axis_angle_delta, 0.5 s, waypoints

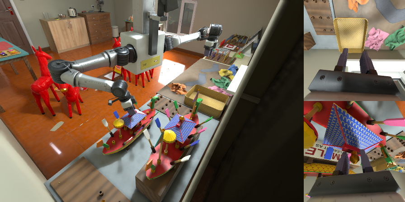R 326 -374 962, 19 27 -94, -82 58 0, 31. L 380 331 1170, 0 0 -100, 0 100 0, 34. Base. Camera 860 -758 1552, -55 57 -62, 69 72 4

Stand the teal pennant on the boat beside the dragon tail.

right position: -0.1 -0.2 0.7; rotation: -0.97 0.23 0.00 0.2; gripper: 3.4
left position: 0.0 0.0 0.0
base: 0.0 0.0 0.0
